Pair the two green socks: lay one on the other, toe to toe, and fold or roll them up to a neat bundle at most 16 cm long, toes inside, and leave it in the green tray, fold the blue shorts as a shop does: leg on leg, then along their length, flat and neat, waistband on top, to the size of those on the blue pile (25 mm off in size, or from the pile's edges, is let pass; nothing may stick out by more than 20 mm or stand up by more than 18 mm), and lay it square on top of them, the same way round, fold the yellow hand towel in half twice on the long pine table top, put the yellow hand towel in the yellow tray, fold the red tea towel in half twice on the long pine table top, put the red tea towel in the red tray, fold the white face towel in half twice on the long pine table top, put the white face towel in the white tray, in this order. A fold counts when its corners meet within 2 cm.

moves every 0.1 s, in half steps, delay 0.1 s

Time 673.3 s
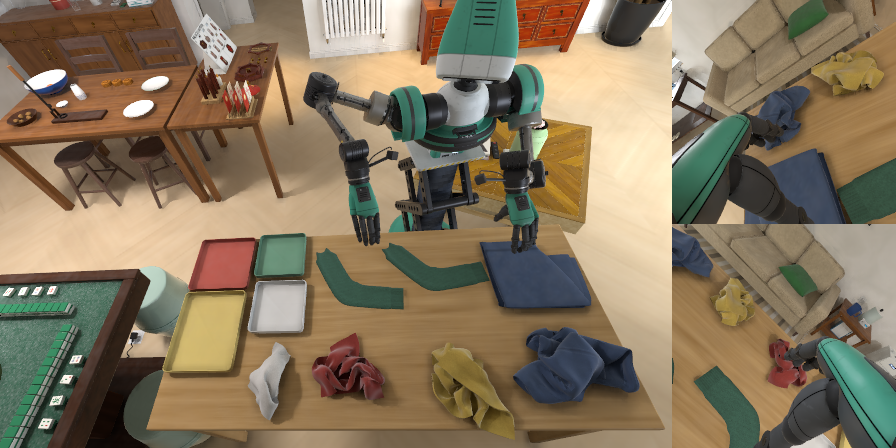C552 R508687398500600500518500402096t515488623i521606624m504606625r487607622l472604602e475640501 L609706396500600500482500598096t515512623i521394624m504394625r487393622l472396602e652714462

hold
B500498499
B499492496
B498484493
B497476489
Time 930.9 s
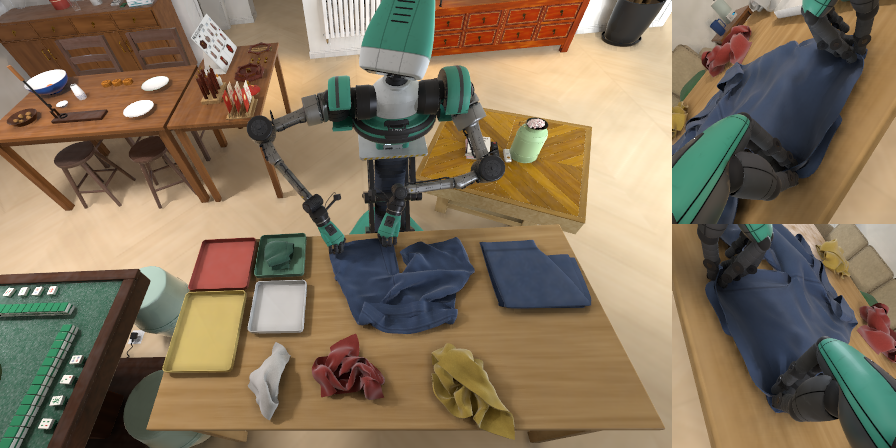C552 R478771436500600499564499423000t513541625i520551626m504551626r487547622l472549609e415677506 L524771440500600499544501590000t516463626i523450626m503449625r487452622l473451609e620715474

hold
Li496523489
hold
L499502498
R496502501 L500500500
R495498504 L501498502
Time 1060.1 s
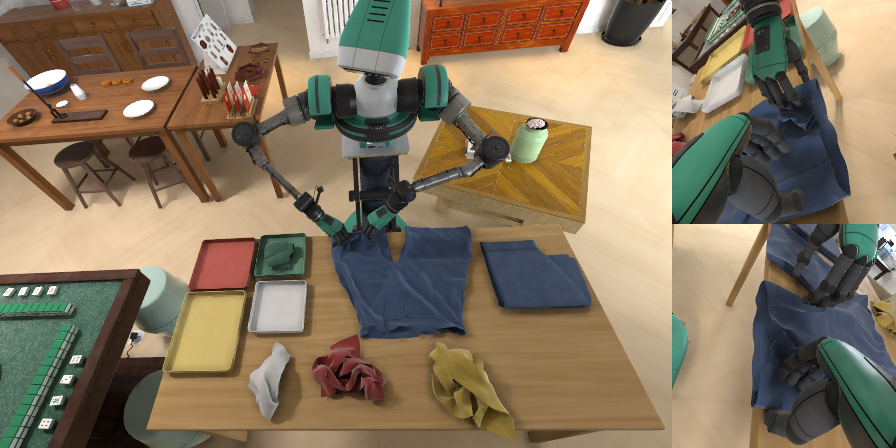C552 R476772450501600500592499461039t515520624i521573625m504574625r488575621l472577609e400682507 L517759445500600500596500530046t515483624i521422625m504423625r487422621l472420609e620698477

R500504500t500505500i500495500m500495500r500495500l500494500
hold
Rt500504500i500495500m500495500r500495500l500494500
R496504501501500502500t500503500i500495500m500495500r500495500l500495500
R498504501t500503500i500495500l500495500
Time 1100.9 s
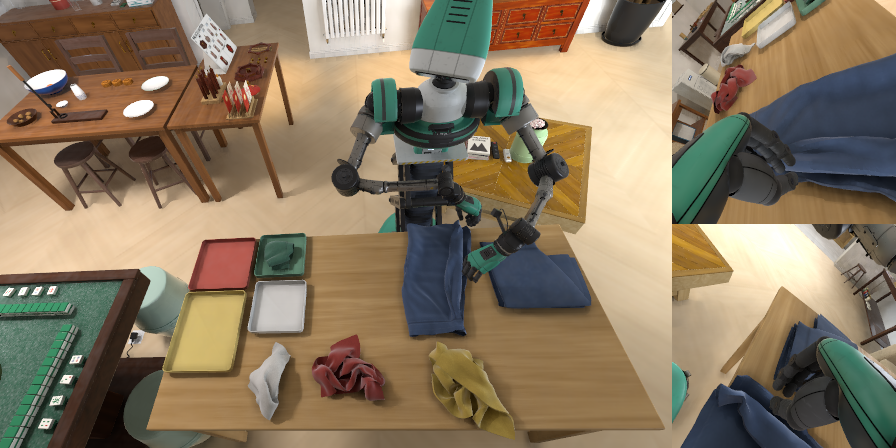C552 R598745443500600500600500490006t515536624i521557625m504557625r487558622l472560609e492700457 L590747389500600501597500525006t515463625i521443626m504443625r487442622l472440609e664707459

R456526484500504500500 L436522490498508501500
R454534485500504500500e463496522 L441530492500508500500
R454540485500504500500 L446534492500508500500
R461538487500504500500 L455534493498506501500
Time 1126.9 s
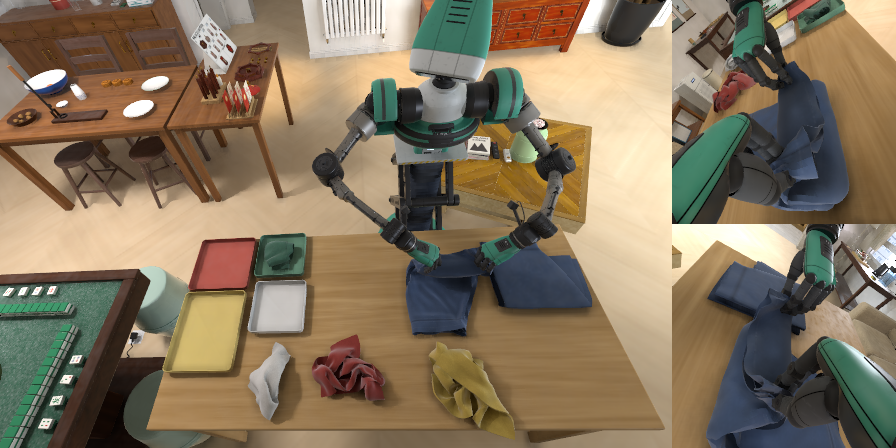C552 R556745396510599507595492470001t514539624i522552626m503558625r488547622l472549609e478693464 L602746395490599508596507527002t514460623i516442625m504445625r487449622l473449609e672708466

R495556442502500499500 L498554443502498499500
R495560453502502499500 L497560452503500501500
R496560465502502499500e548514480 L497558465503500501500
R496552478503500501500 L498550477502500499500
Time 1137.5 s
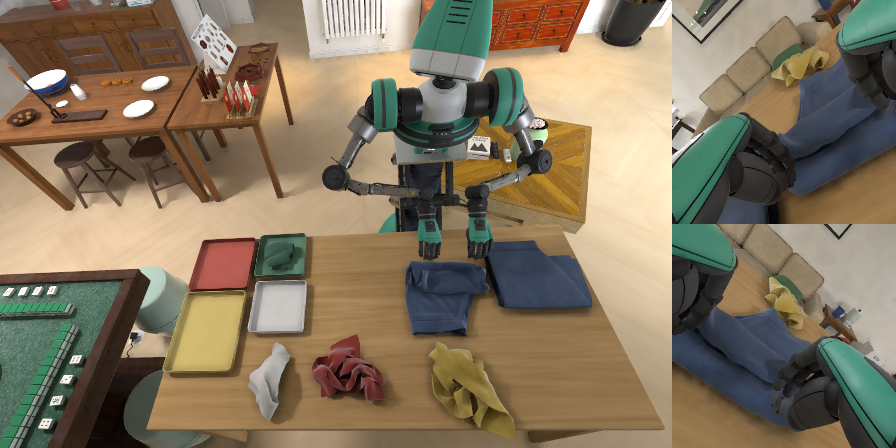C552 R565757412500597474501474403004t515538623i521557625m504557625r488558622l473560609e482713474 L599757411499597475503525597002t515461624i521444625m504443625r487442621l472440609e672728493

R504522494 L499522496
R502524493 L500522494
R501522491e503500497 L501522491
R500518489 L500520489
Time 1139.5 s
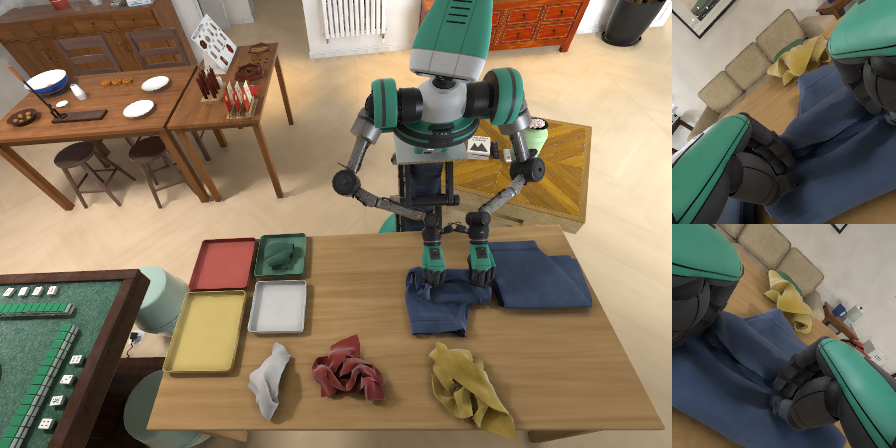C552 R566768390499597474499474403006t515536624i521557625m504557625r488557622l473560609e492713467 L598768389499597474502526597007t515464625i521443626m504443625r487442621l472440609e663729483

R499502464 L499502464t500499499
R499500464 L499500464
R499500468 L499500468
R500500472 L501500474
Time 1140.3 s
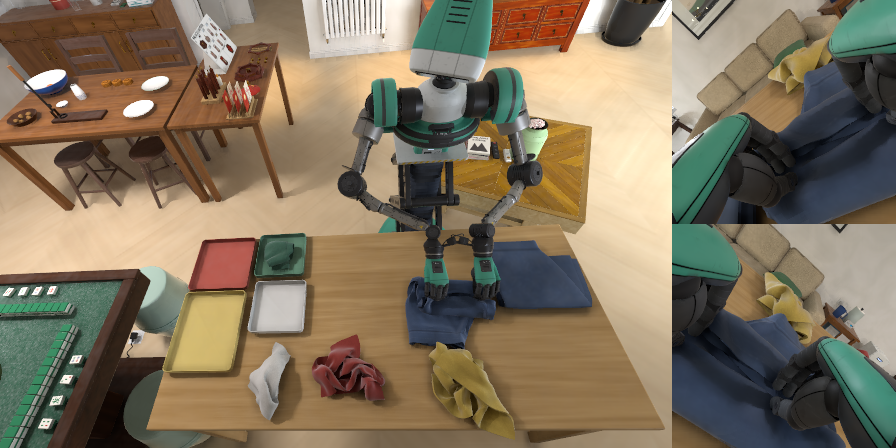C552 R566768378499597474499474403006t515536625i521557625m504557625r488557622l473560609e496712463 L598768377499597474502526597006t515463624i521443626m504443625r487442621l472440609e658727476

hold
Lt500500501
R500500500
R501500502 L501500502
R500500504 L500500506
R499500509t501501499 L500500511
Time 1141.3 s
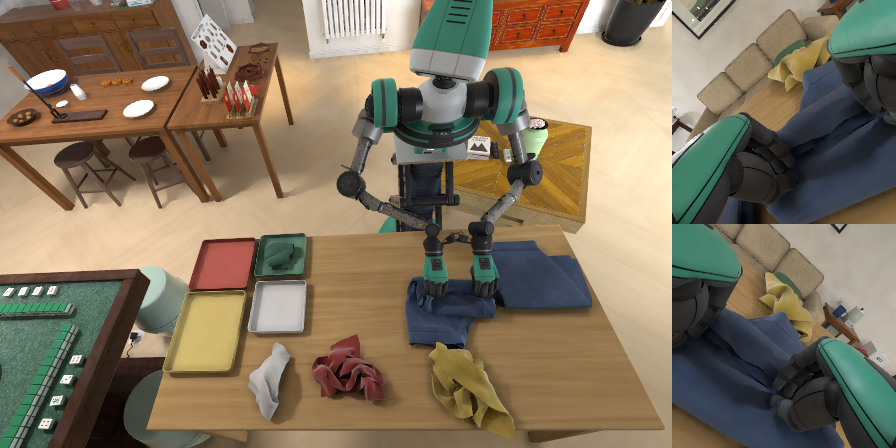C552 R566768381500597474499474403005t516537624i521557625m504557625r488557622l473560609e495713464 L598768380499597474502526597005t515463625i521443626m504443625r487442621l472440609e659727478

R501500525t500503499i500498499r500495500l500495500e489498504 L501500525t501502500
R499502526t500506498i500495498m500498499l500495500 L500500523
R500500523t500510497i500494498m500497499 L498500524e512500508
R501500525 L500500523t500501500
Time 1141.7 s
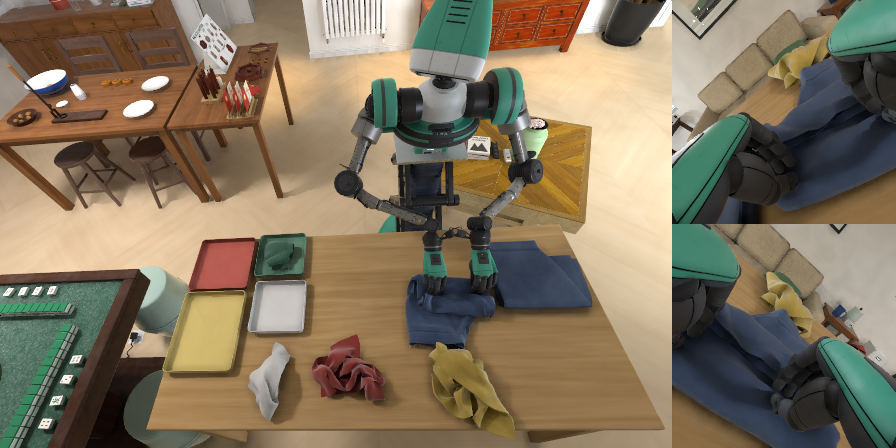C552 R566768386500596474499474404001t516540623i521556624m504557625r488554622l473556609e493713466 L598768386499597474502526597006t515464624i521443626m504443625r487442621l472440609e661729481

R500498523 L500500523
R501498521t501503499r500499500l500499500 L500500522
R500500517t500501500i499498500 L501500519
R500502513t500499501i499499500 L500500513t499501500
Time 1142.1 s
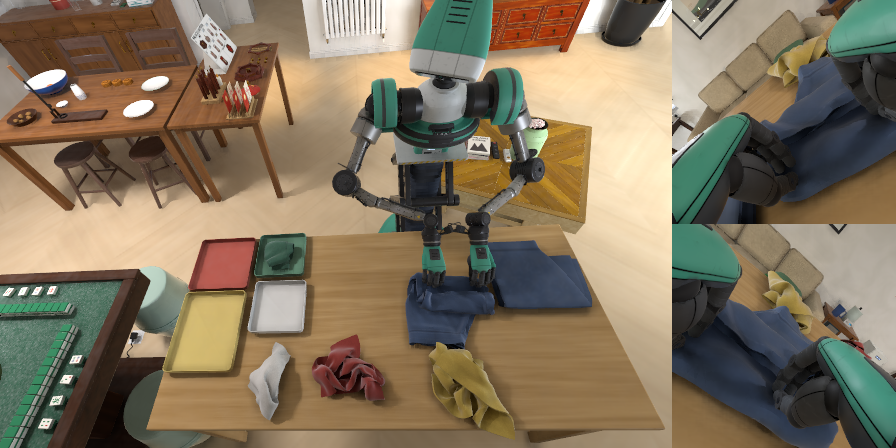C552 R566768391500596474499474404000t515544622i521554624m504554624r488553622l473555609e491714467 L598768390499597474502526597006t516464624i521443626m504443625r487442621l472440609e663729483

R501500508t500497501m500501501r500499500l500499500 L500500506
Rr500498500
Rt500497501i501500500l500499500 L501500502t500499500
Lt500499500
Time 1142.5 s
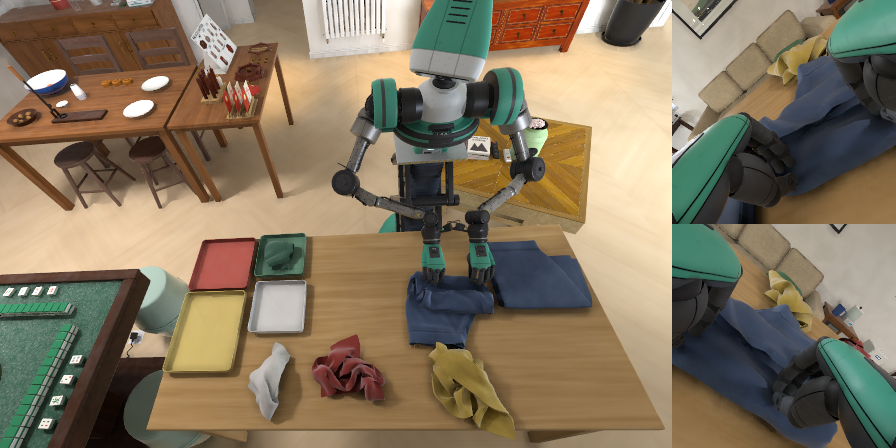C552 R566768393500597474499474403000t515542623i520554624m504555625r488552622l473553609e491714468 L598768392499597474502526597007t515464624i521443626m504443625r487442621l472440609e664729484

Rt500497501i500501500
Ri500501501
R498498501 L500498500
R498496501 L500496500
R499490503 L500490500
R499482503 L500484500
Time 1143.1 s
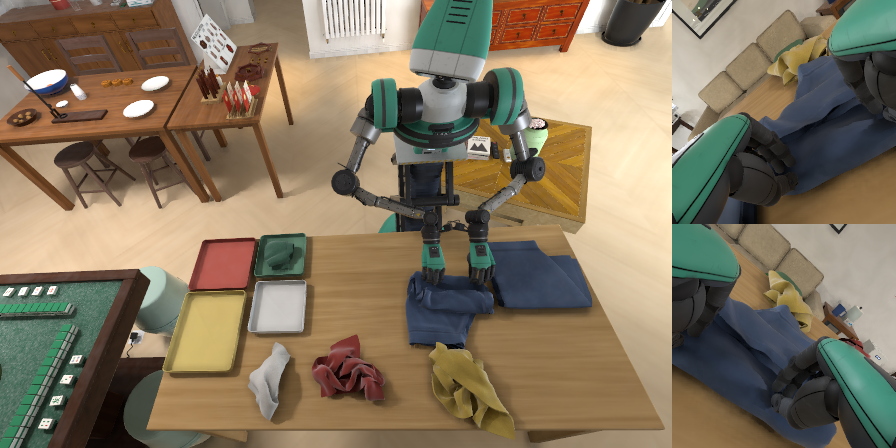C552 R566767393500597474499474403001t515539623i521555625m504555625r488551622l473553609e490714468 L598768392499597474502526597006t515463624i521443626m504443625r487442621l472440609e664729485

R498478501 L501480502
R496478501 L501478502
R497482503 L499480503
R498486501t500498501i500502500m500502500r500507500l500505500 L500486500
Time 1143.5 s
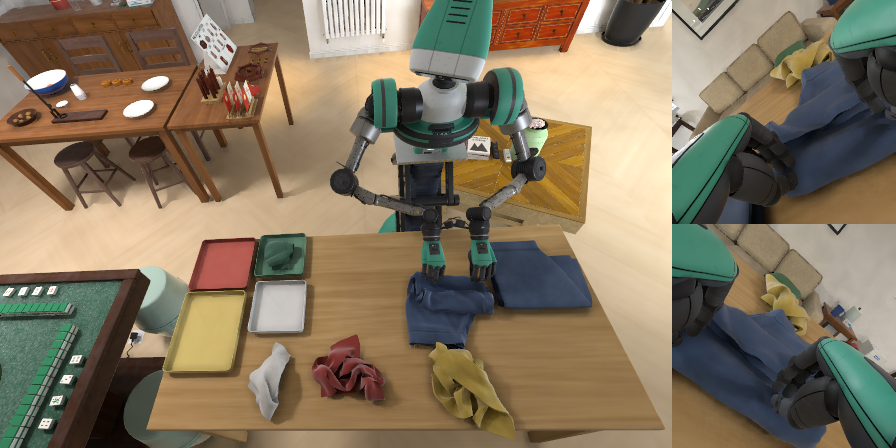C552 R565763394500597474499474403001t515539624i521555625m504555625r488551622l473553609e489713468 L598764392499597474502526597006t515463624i521443626m504443625r487442621l472440609e665728484

R500492500l500506500 L500492500
Rl500506500
Rt500499500
hold
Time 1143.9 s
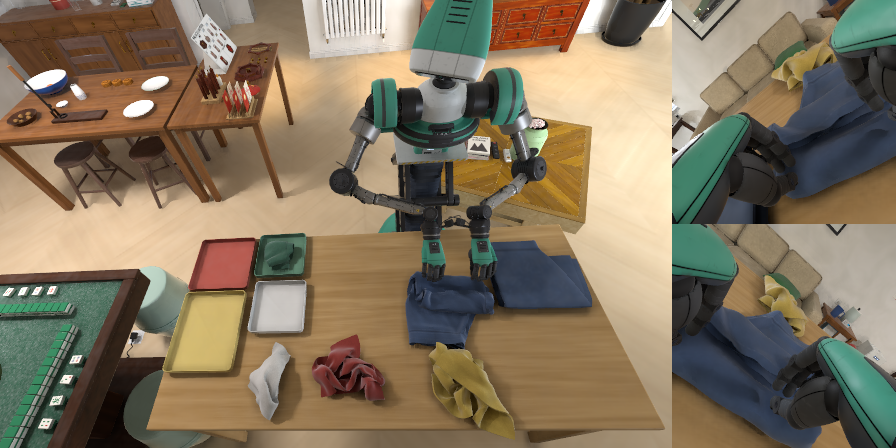C552 R565762394500597474499474403005t515537624i521557625m504557625r488557622l473559609e489712468 L598762393499597474502526597006t515463624i521443626m504443625r487442621l472440609e665728484

hold
R498498501t500495500i500505500m500505500r500505500l500506500 Lt500506500i500494500m500495500r500495500l500494500
R494498502t500489500i500511500m500511500r500509499l499511500 L498498501t500511500i500489500m500489500r500489500l500491500
R488496502502496499500t500484500i500516500m500515500r500515500l500512500 L499498503502502499500t500516500i500484500m500485500r501487500l500486500
R482496504503494501500t500482500i500518500m500516500r500517500l500513500 L497496503502506499500t500518500i500482500m500484500r501485500l499485501
R476494505503494501500t500486500i500514500m500514500r500515500l501511500e474482505 L496496501502508499500t500514500i500486500m500487500r500487500l500485500
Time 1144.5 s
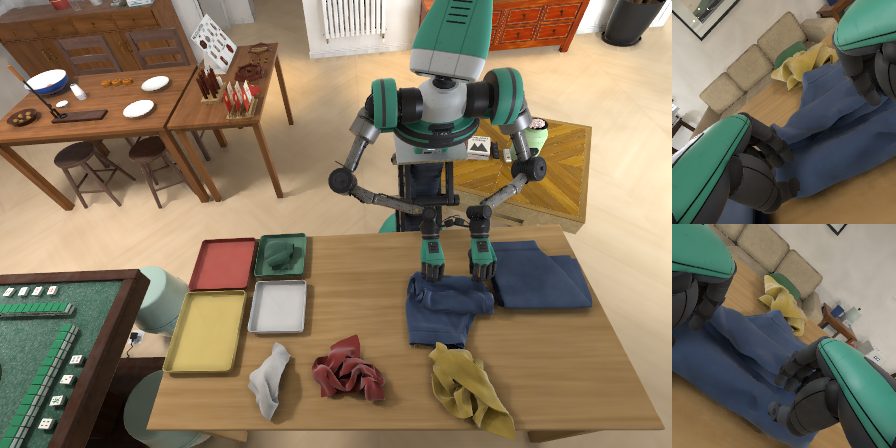C552 R564761394500597474500474403024t515527624i521567625m504567625r488566621l472569609e487712468 L598762393499597475502525597025t515473624i521433626m504433625r487432621l472432609e665728484

R473494508503494501500i500508500l500509500 L496494501502508499500l501491500
R470492507504492499500l500506500 L497494503504506499500m500496500
R472492506504492499500l500504500 L497494503504508499500
R472492506503492501500l500502500 L495496504503508501500
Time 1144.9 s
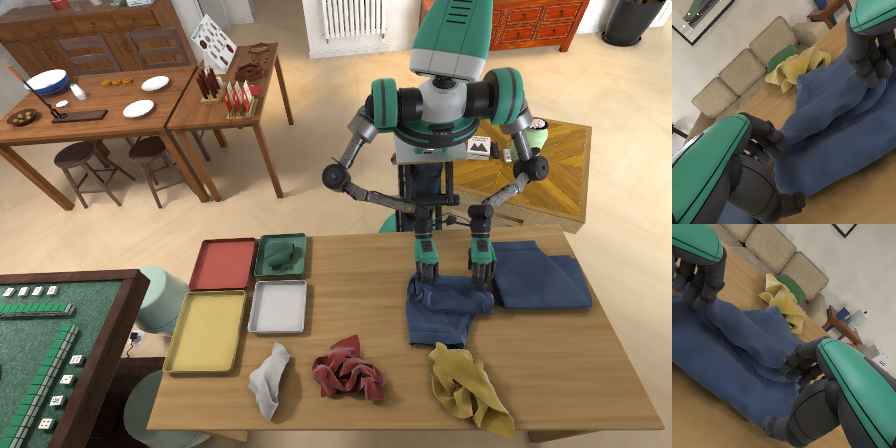C552 R559760395501597476505476403051t515514624i521580626m504580625r488581621l473581609e481708471 L597761393498597476508524597052t515486624i521420626m504420625r487420621l472418609e666727483

R473494508503492501500 L497496503503508501500
R476494505502492499500 L497494503503506501500
R481494505502494499500 L496494501502506499500
R484496504 L498496501502504499500
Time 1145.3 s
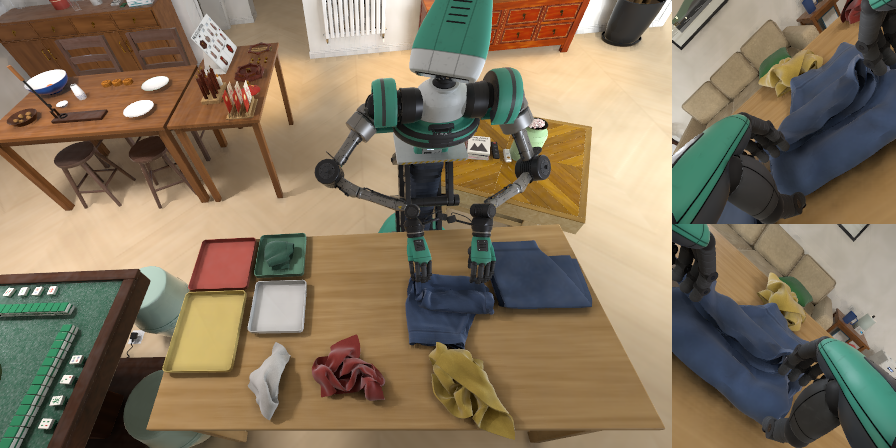C552 R553759397502598478511478403052t515513624i521580626m504580625r488581621l473583609e475705474 L596760394497598479513522597052t515487624i521420626m504420625r487420621l473417609e667726482

R490498502502498499500
hold
hold
hold
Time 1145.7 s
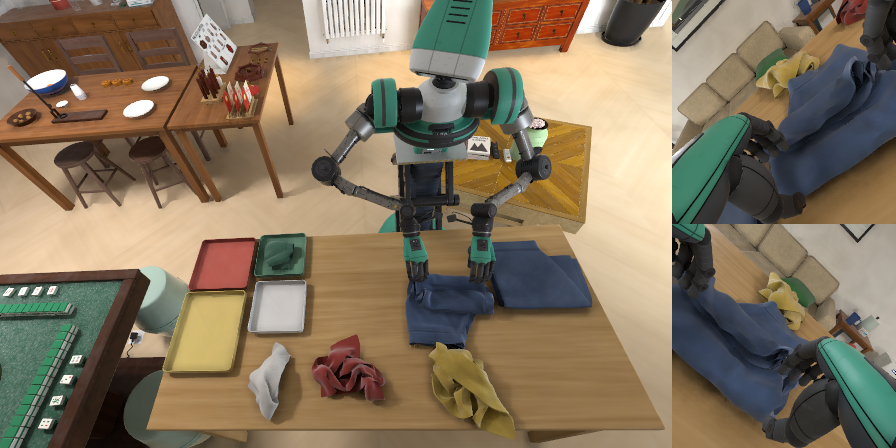C552 R551758397503598479512479403052t515513624i521580626m504580625r488581621l473583609e473704475 L596760394497598479515521597052t515487624i521420626m504420625r487420621l473417609e667726482

R500504500 L500502500
R500508500 L501506497
R500516500 L502512495
R497520499 L502518495
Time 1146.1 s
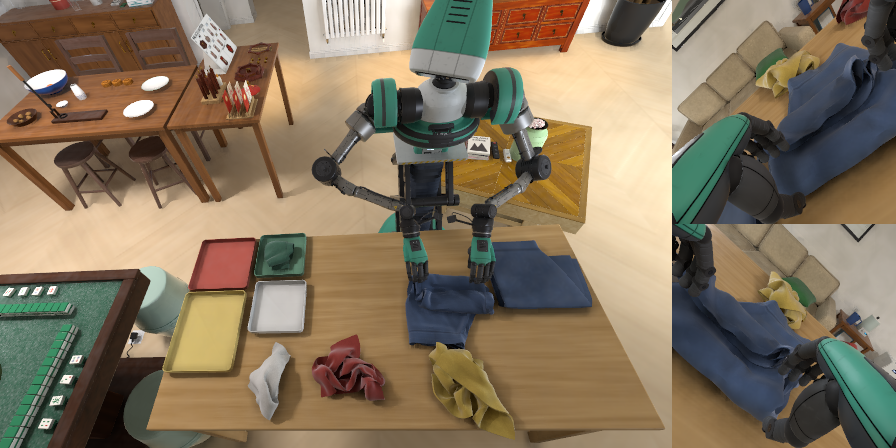C552 R551759397503598479512479403052t515513624i521580626m504580625r488581621l473583609e474704475 L596761394497598479515521597052t515487624i521420626m504420625r487420621l473417609e667726482

R497526497 L502522495
R496528495 L502524495
R499528496 L503524497
R499524498e505502496 L503522497
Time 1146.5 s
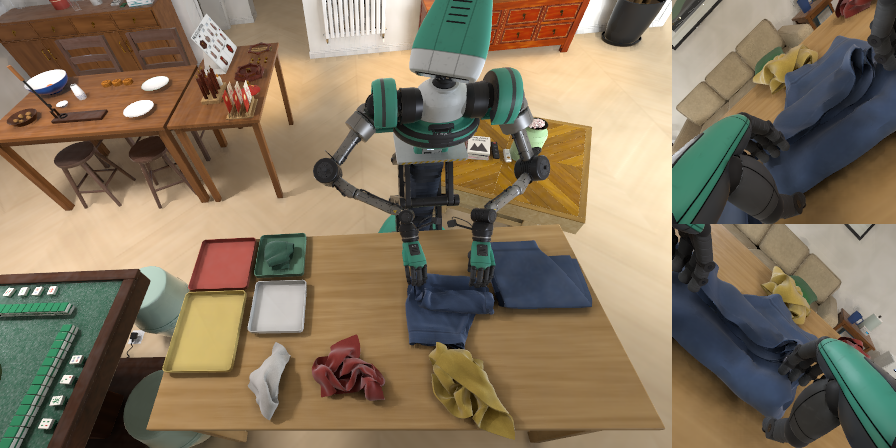C552 R550765396503598479512479403052t515513624i521580626m504580625r488581621l473583609e475706476 L597766392497598480515521597052t515487624i521420626m504420625r487420621l473417609e667726482

R497520499 L502520499
R499516498 L500518500
R500516500 L500514500
R500512500 L503510501e504496499
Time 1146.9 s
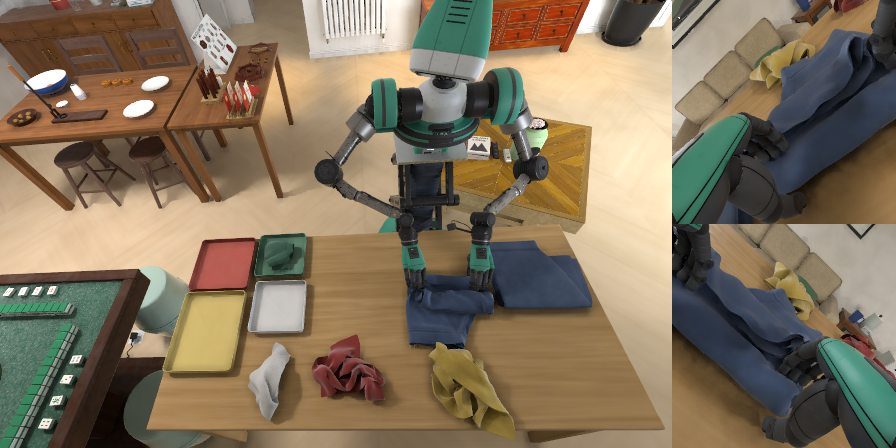C552 R550769396503598479512479403052t515513624i521580626m504581625r488581621l473583609e475707475 L597770392497598479515521597052t515487624i521420626m504420625r487420621l473417609e666727483

L501506502
R501506502m500499501 L500506500
hold
hold
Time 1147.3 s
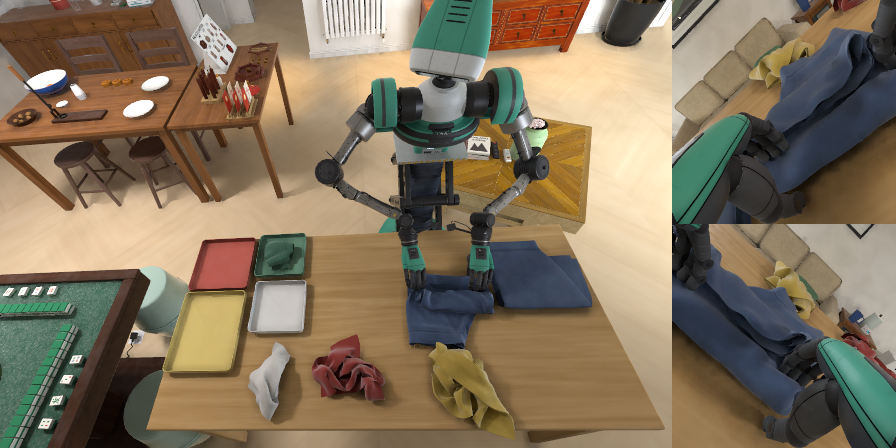C552 R550770396503598479512479403052t514514624i521581625m504581625r488581621l473583609e476707475 L597770392497598479515521597052t515486624i521419626m504420625r487420621l473417609e666727483

Rt501499500
hold
Rt501502501i500497500m500496500r500497500l500497500 Lt500497500i500503500m500503500r500503500l500502500
Rt501505500i500495500m500494499r500495500l500495500 Lt500494500i500505500m500505500r500505500l500504500
Li500505500m500505500l500504500
Ri500495500m500494500r500495500l500495500 Li500506500m500505500r500505500l500504500
Rt500504500i500495500m500495500r500495500l500495500 Lt500496500i500506500m500505500r500505500l500504500
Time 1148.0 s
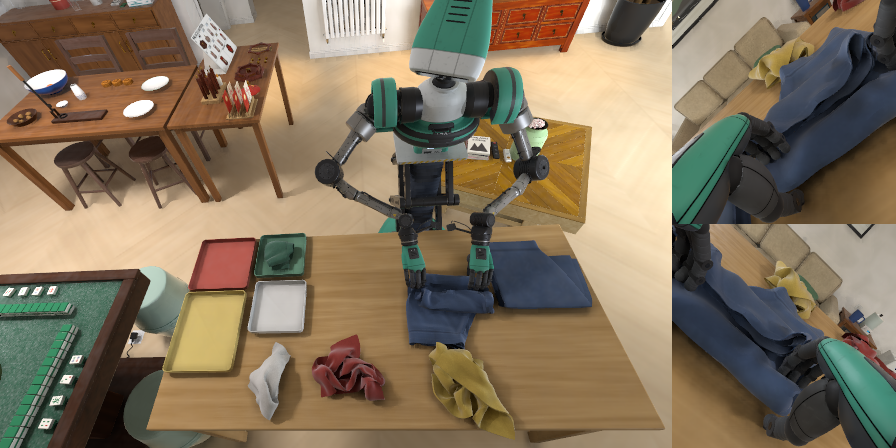C552 R550770396503598479512479403045t515517624i521578626m504577625r488577621l473579609e476707475 L597770392497598480515521597045t515483624i521423626m504424625r487423621l473421609e666727483

Rt500504500i500495500m500495500r500495500l500495500 Lt500496500i500506500m500505500l500504500
Ri500494500m500494500r500495500l500495500 Li500507500m500505500r500505500l500504500
Rt500504500i500494500m500494500r500495500l500495500 Lt500496500i500507500m500505500r500505500l500505500
Rt500504500i500494500m500494500r500495500l500495500 Lt500496500i500507500m500505500
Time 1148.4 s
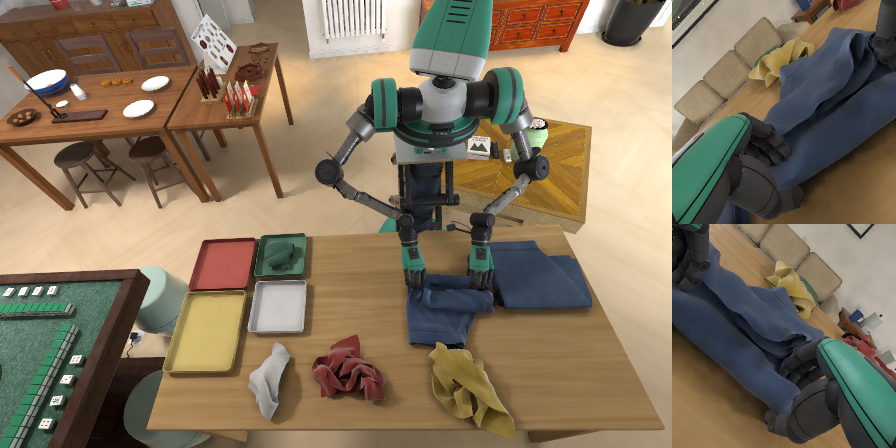C552 R550770396503598479512479403038t515521624i521574626m504573626r488571621l473573609e476707475 L597770392497598479515521597036t515480624i521430626m504429625r487428621l473425609e666727483

Rt500504500i500493499m500494499r500495500l500495500 L500504500t500496500i500508499m500505500r500505500l500505500
R500504500t500504500i500493499m500494499r500495500l500495500 L499504498t500496500i500508499m500506500r500505500l500505500
Rt500504500i500493499m500494499r500495500l500495500 Lt500496500i500508499m500506500l500505500
R500504500t500505500i500494500m500494500r500495500l500495500 L500504500t500495500m500506500r500505500l500505500
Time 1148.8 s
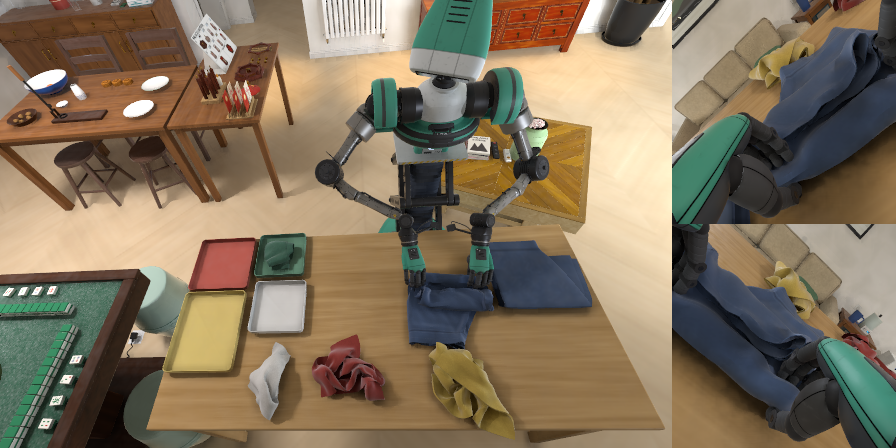C552 R550770396503598479512478403029t515524624i521569626m504567625r488565621l473567609e476707475 L597771392497598479515521597025t515476624i521437626m504435626r487434621l472431609e666727483

R500504500t500505500r500495500l500495500 Lt500495500i500507500m500506500r500505500l500505500
R500506500t500506500i500494500m501494500r500495500l500495500 L500506500t500495500i500507500m500506500r500505500l500505500
R500506500t500506499i500492499m501493499r500495500l500495500 Lt500495500i500508499m500507499r500505500l500505500
Rt500507499i500492499r500495500l500495500 L502508499t500494500i500510499m500507499r500505500l500506500
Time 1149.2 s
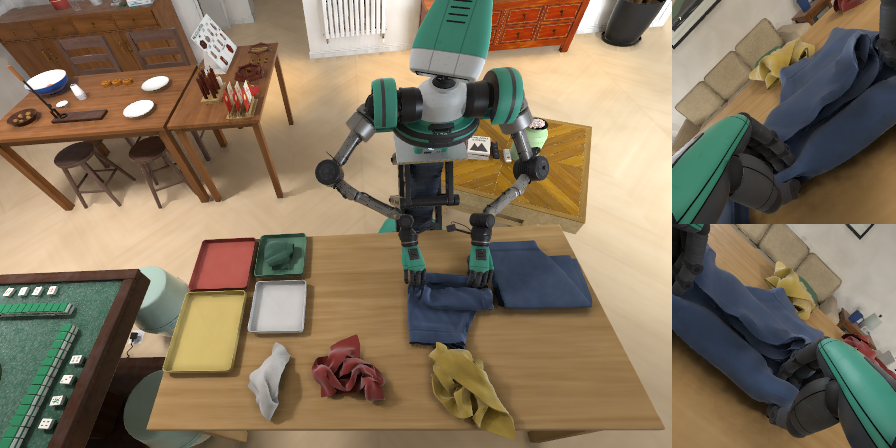C552 R550770395503598478512478403022t515527625i521566626m504564626r488559621l473560609e476707475 L597771392496598479515522597016t515472625i521441627m504440626r487440622l472437609e666727483

R499508498t499507499i500497499m500498499r500495500l500495500 Lt500493500i500504499m500507499r500505500l500506500
Rt499502499i500496499m500498499r500499500l500498500 Lt500492499m500506499r500505500l500506500
Rt501515496i499489497m500495498 Lt500497499m500507499r500505500l500506500
Rt503527490i499483495m500491497r500501500l500501500 L502510499t501489497i499507498m501503498r500508500l500507500
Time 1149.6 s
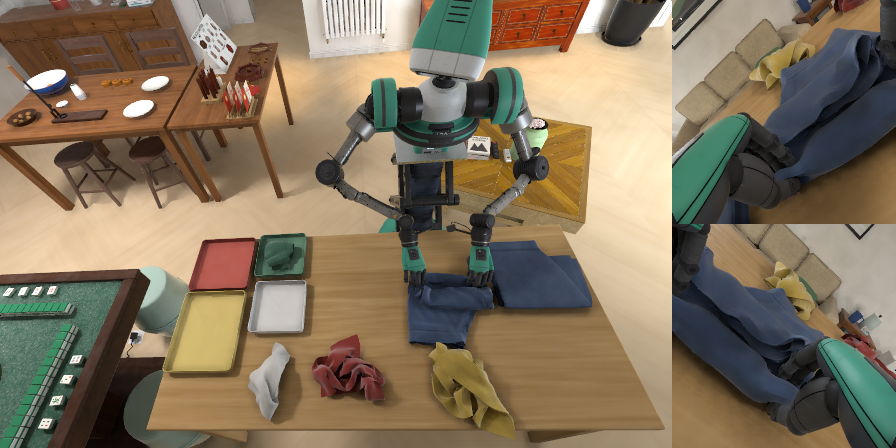C552 R550770395503598478512478403018t515530625i521564626m504561626r488553622l472555609e476707475 L597770391496598479515522596010t515470626i521445627m504446626r487445622l472444609e666727483

Rt504536484i499478491m501488495 Lt502476492i499515495m501506497
Ri499480492r500499500 Lt504464485i498520492m501508495
R498510501l500499500 Lt505463482i498521490m501509495
Ri498480492 Lt505465483i497520490m501510495
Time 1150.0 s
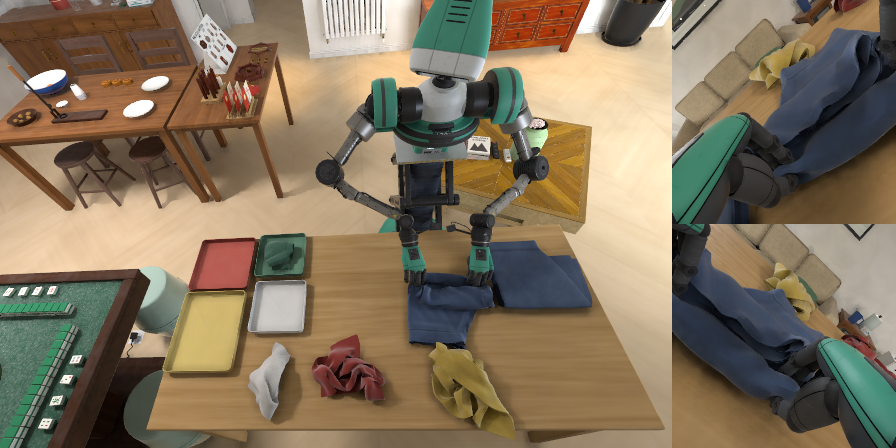C552 R550770395503598478512478403007t517538623i522560625m505559625r488554622l472556609e476707475 L597770391496598479515522597002t515465624i522448626m504447625r487452622l472451610e666727482

Rm500489496r500499500
Rr500499500l500499500
Rt502529486i498479492 Li498520490
Rm500488496r500499500 Lt505466483i498521490
hold
Ri498478491r500499500l500499500
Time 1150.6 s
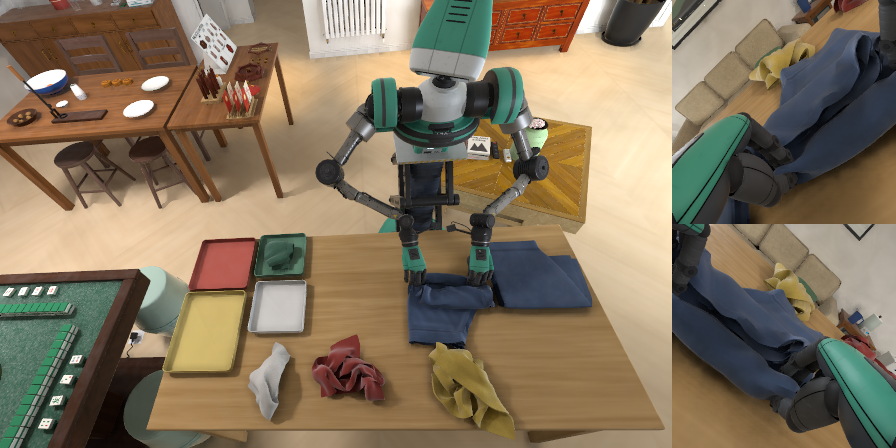C552 R551770395503597478512478403006t517538623i522560626m504558625r488552622l472554609e476707475 L597770391496598479515522597001t515463624i521448626m506447625r487452622l472451609e666727482

Rt503530485m501488495r500498500 Lm499511495
hold
Rl500499500
hold
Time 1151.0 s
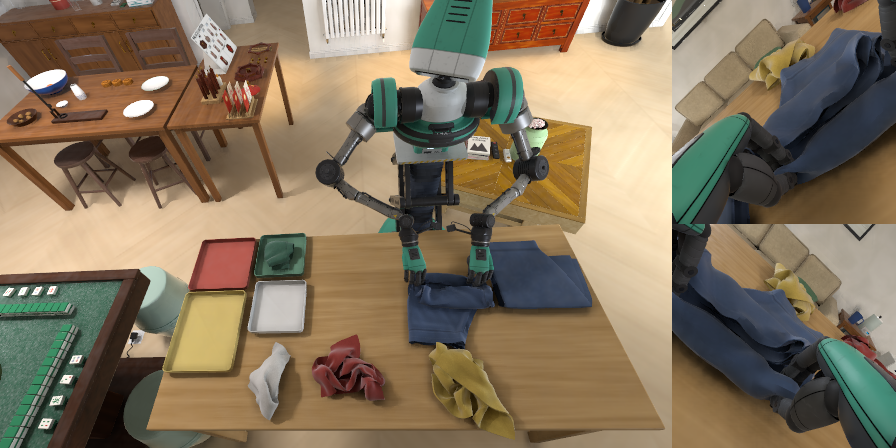C552 R551770395503598478512478403006t517538623i518559625m504558625r488551622l472553609e476707475 L597770391496598479515522597000t514463624i521448626m503447625r487452622l472451609e666727482

Lm502511495
R497510499 L501508497t505466483
R496506500 L501506497
R495500498 L503498497
R497492497 L503490497
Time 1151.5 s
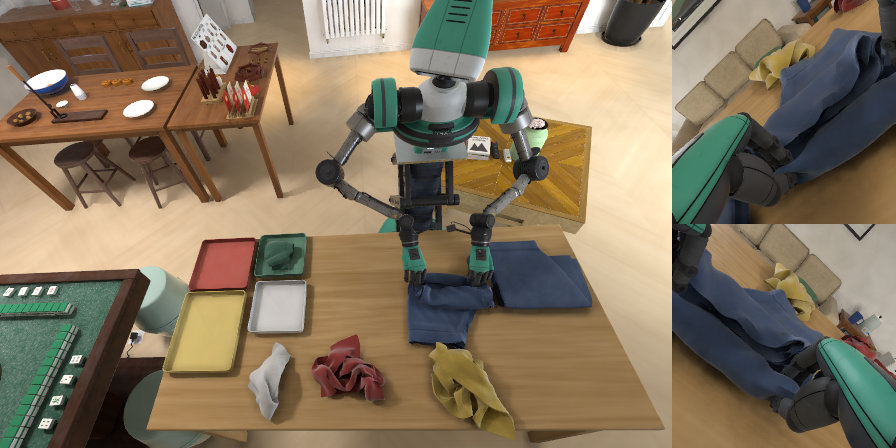C552 R551770395503598478512478403006t517538623i518559625m504558625r488550622l472553609e476707475 L597770391496598479515521597000t515463624i521448626m505447626r487452622l472451609e666727482

R497484497 L502482495
R497476497t503530485 L503474497
R497472497 L501470497
R497470497 L501472497
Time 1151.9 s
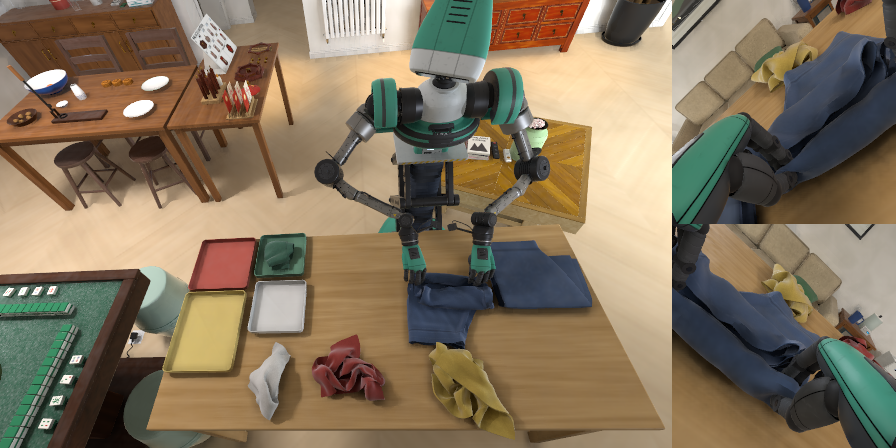C552 R550767394503598479512479403004t517538623i518559625m504557625r488550622l472553609e475706475 L597767391497598479515521597000t515462624i521448626m505447626r487453622l472451609e666726481

R499470496t503530485m500489495 L501472497
R499470498 L503472497
R497474499 L501474497
R497478499i502478491l500499500 L502478499
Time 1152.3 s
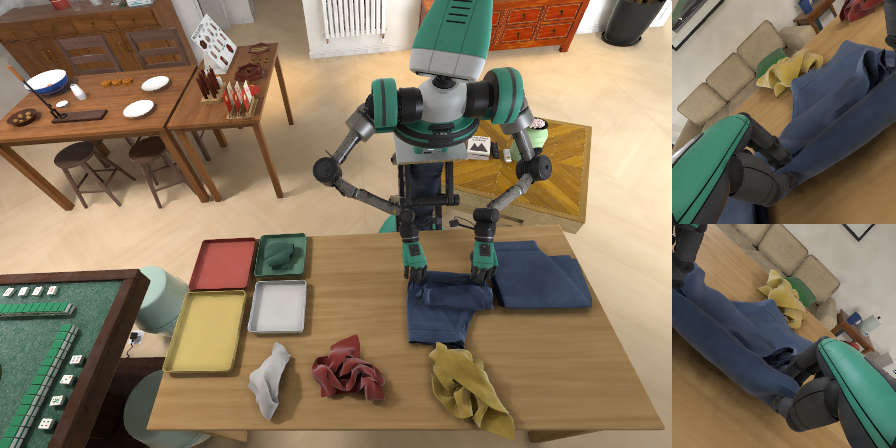C552 R550761394503598479512479403004t517539623i518559625m503556625r488550622l472553609e474704474 L597761390497598479515521597000t515462624i521448626m505447626r487453622l472451609e667725480

R499484498 L500484500
R499490498r500499500 L502490499
Rt501531484
Ri495479491
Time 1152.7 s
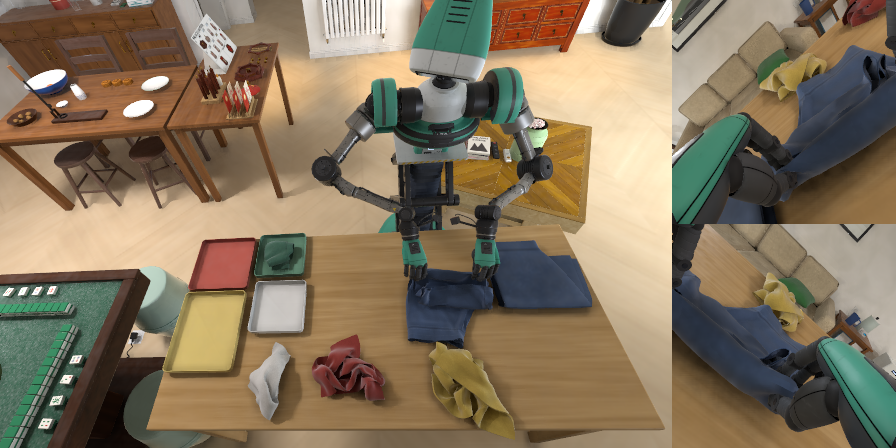C552 R549757393503598479512479403004t520538623i525558626m503555625r488550622l472552609e474703474 L597757390497598479515521597000t515462624i521448626m505447626r487453622l472451609e667724479

Rm502490495
hold
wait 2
Rm500489495
R500498500 L500498500
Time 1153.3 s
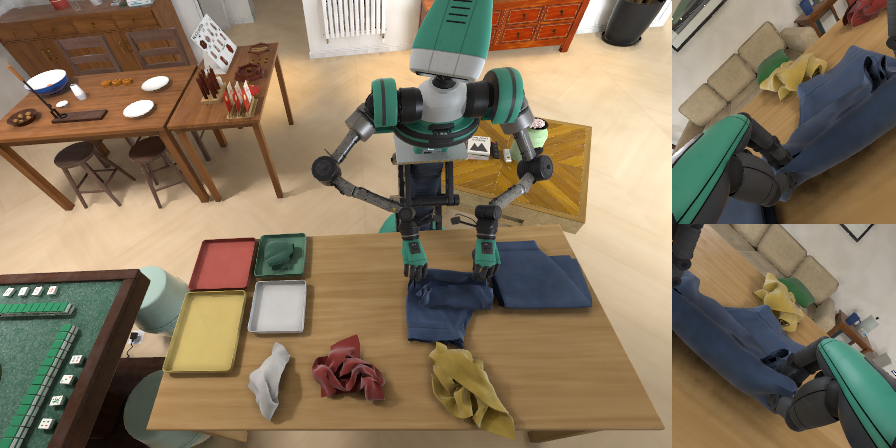C552 R549757393503598479512479403004t520538623i525558626m504555625r488549622l472552609e474703474 L598757390497598479515521597000t515462624i521448626m505447626r487453622l472451609e667724479

R500492500 L500494500
R499486498t500532484l500499500 L499486498
R499476496 L499476496
R500464494r500499500 L500464496
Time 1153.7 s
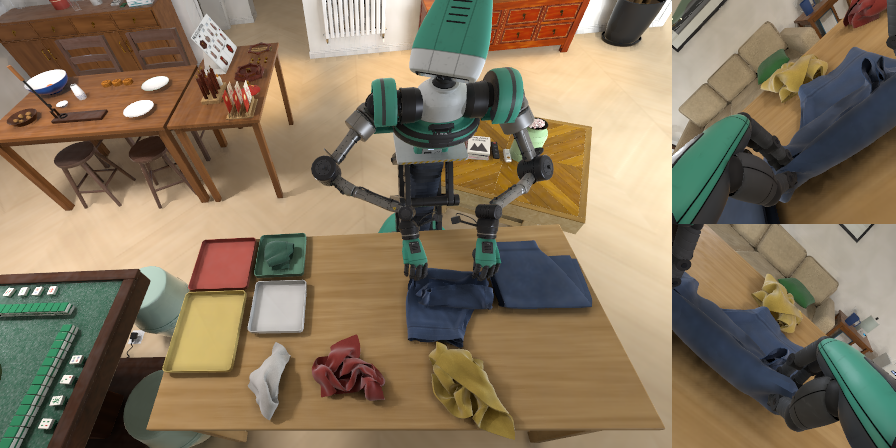C552 R549755393503598479512479403004t520538623i525558626m503555625r488549622l472551609e474702474 L597756389497598479515521597000t515462624i521448626m505447626r487453622l472451609e667724479

R499454492498500501500e494480489 L502454493498502501500
R499448492e494476489 L502448493496500501500e508484482
R499446492497500499500i495478491 L504446492496500500500
R498442490496500500500 L502444493
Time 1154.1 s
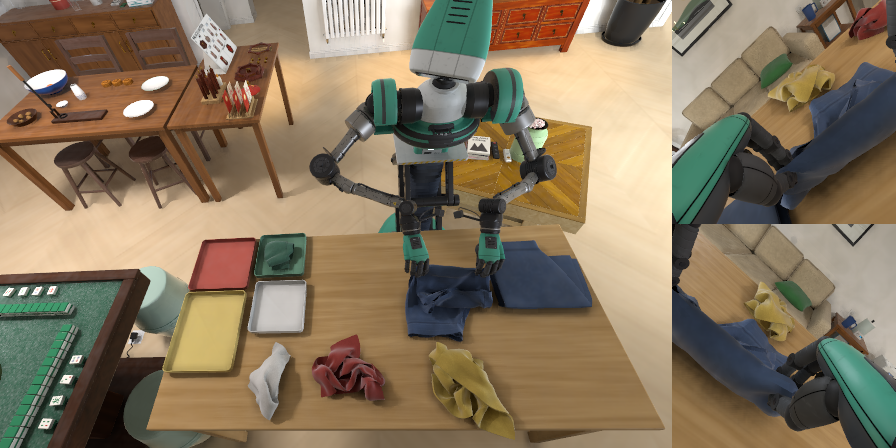C552 R549746391502598478512478403003t520538623i525558626m503555625r488549622l472551609e473699472 L598746388496597478515523596000t515462624i521448626m505447626r487453622l472451609e668722476

R497444491496500500500 L500444494498500501500
R499444492496500500500t501532484 L498444494496500501500
R500444494496500500500i499477490 L500444494494500500500
R498444494496500500500 L502444495494500500500
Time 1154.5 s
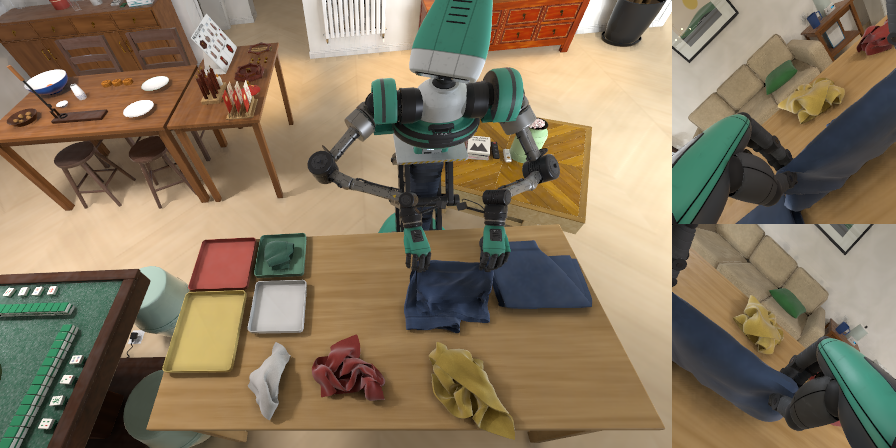C552 R549734389503597475512475404003t519539623i520559626m503554625r488549622l472551609e472695471 L598734386496597475515525596000t515462624i521448626m505447626r487453622l472451609e668719473

R498444494494500500500i499476490m502489495 L501442497494500500500
R498444494494500500500l500499500e496478495 L501444497494500500500
R498444494493500498500e494476496 L500444496494500500500
R496444495493500498500 L503444497494500500500
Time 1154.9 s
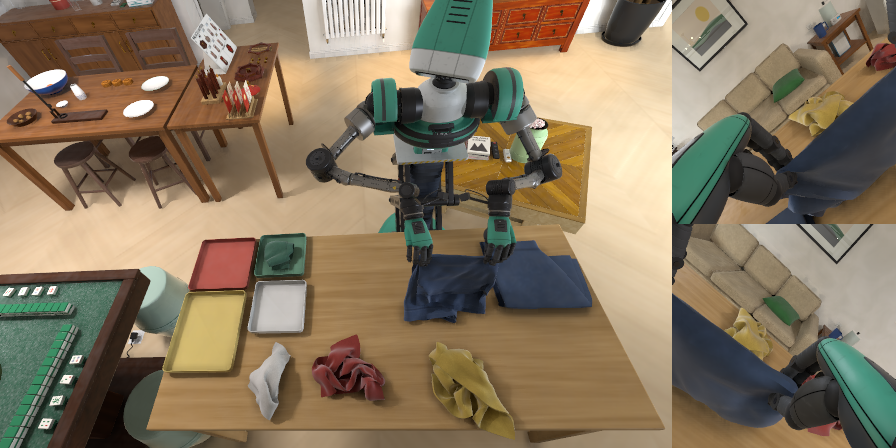C552 R548722387503595470512470405003t519539623i520559627m505554626r488549622l472550609e471692470 L598722385495595470515530594000t515462624i521448626m505447626r487453622l472451609e668716470

R497446497491500499500r500499500 L501444497492500501500
R499442496491500499500 L501442497490500502500
R499442496491500499500 L501444497490500502500
R499446498491500499500 L500448500490500502500
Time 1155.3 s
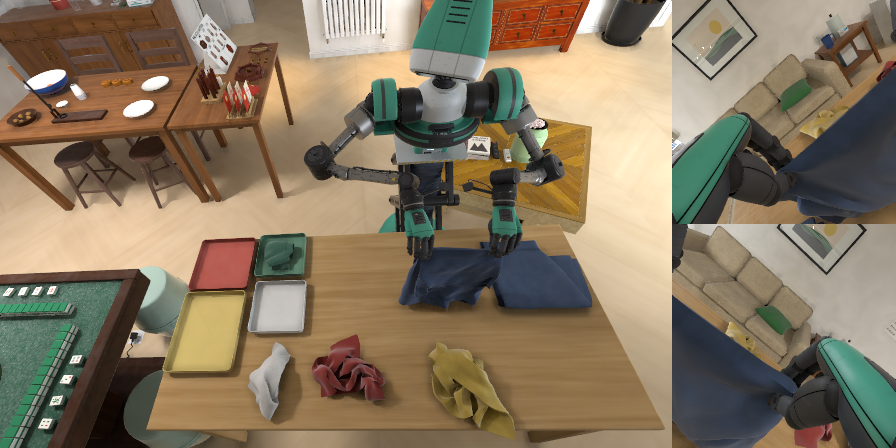C552 R548710386504594465512465407003t520539623i520559627m505554626r488548622l472550609e470688470 L598710384495593464515536592000t515462624i521448626m505447626r487453622l472451609e667713467

R499452498491500499500 L500454500492500501500
R499460498491500499500t500532484 L500460500494500502500e502486489
R499472498 L500472500494500502500i498522490
R500482500496500500500 L500484500
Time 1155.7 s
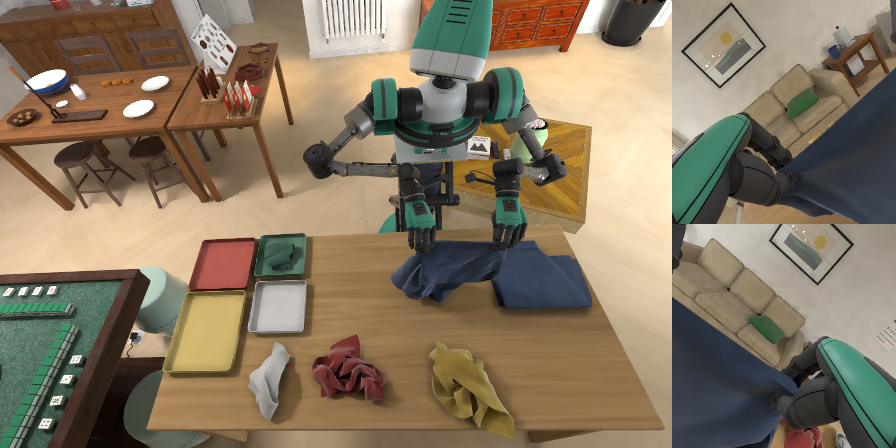C552 R548701385505591459512459410002t520539623i520559627m505554625r488548622l472550609e470686469 L598701384493591460514541590000t515462624i521448626m505447626r487453622l472451609e667711464

R500492500497500499500 L502492499t504466483
Lm500512494
hold
hold
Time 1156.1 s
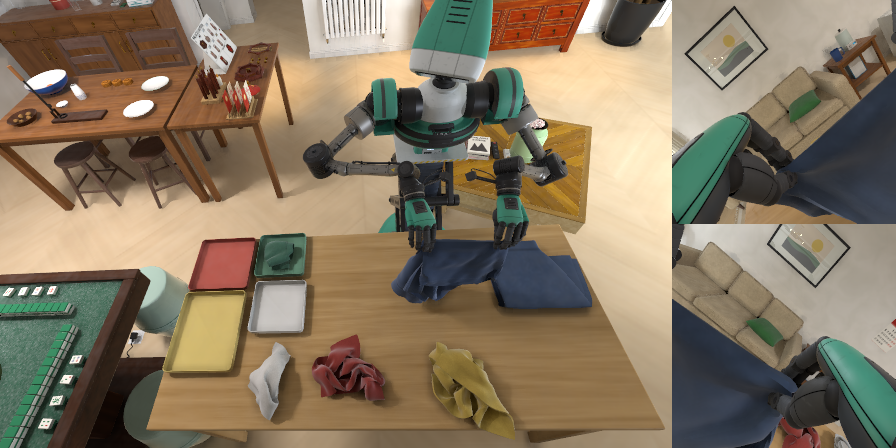C552 R548700385505591458512458410002t520539624i519559627m505554626r488548622l472550609e470685469 L598700383493591458514542590000t515462624i521448626m506447626r487453622l472451609e667710464

hold
hold
hold
hold
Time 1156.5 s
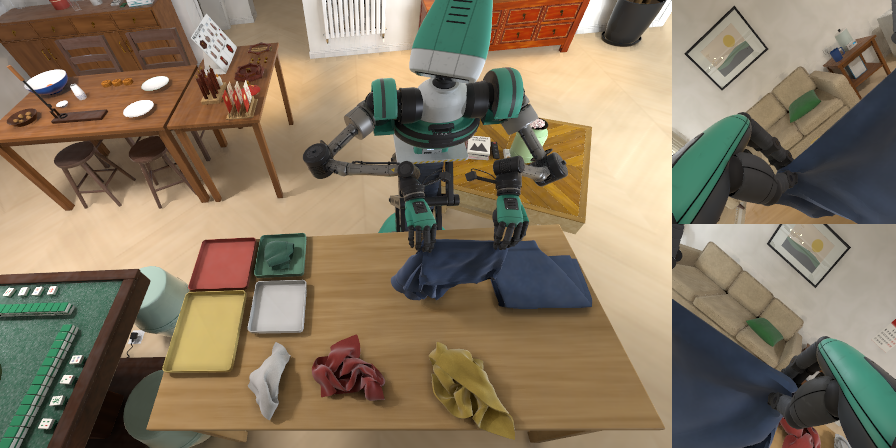C552 R548700385505591458512458410002t520539624i519559627m505554626r488548622l472550609e470685469 L598700383493591458514542590000t515462624i521448626m507447627r487453622l472451609e667710464

hold
hold
hold
hold
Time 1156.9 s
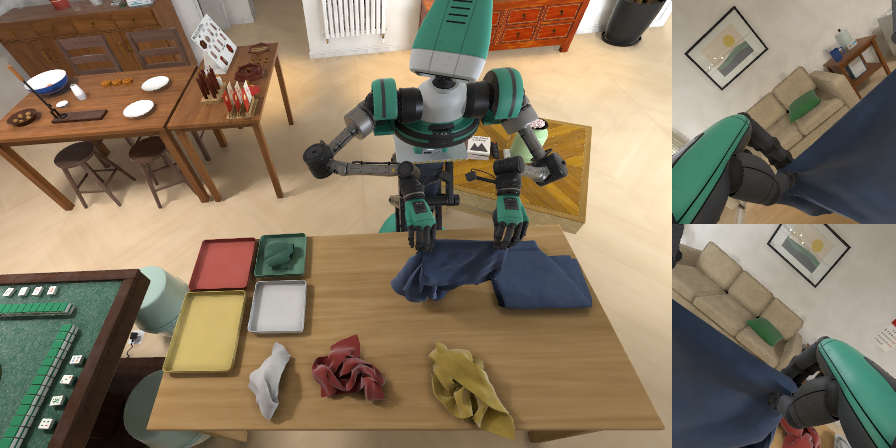C552 R548700385505591458512458410002t520539624i519559627m505554626r488548622l472550609e470685469 L598700383493591458514542590000t515462624i521448626m507447627r487453622l472451609e667710464

hold
hold
hold
hold
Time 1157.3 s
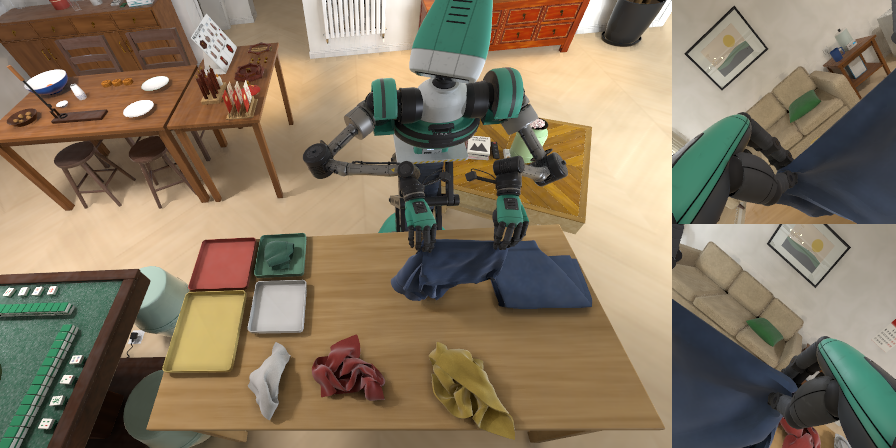C552 R548700385505591458512458410002t520539624i519559627m505554626r488548622l472550609e470685469 L598700383493591458514542590000t515462624i521448626m507447627r487453622l472451609e667710464

R499494496 L498496494
R495490487497500499500 L495492487498500501500
R490484474496500500500 L491486476496500500500
R486478463496500500500 L489480464494500500500
